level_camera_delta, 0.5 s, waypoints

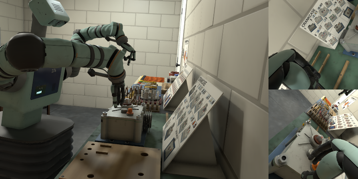R -51 224 895, 1 100 0, 28 0 96, 26, tips 12 20 105, 18 59 105, 3 58 105. L -25 100 1289, 0 100 0, -89 0 46, 0, tips 18 -37 67, 14 -40 105, 5 -37 62. Camera 1241, 1 18 98, 100 -6 0

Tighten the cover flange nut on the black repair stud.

R452530505500498501500t500500500i500500500m500500500 L500500500t500500500i500499500m500500500
